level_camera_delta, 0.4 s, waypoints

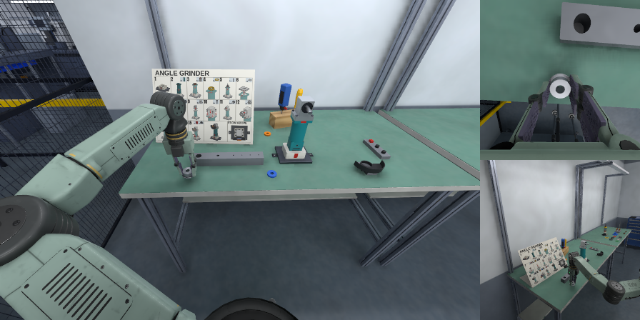R -194 430 476, 1 100 5, 100 -1 9, 34. Base. Head 9 39. Camera 481, 0 63 78, 100 0 0

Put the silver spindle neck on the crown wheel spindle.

R606457511546512496466 B500500500
